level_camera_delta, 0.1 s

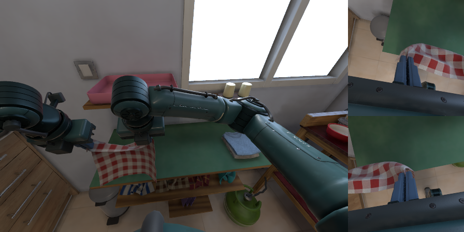R -86 286 276, -5 91 41, 99 0 13, 3. L -267 286 250, -5 91 41, 99 0 14, 2. Base. Head -8 35. Camera 548, 0 57 82, 100 0 0

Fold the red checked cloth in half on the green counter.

R500498500500500500502 L500497501500500500498 B500500500 E501499
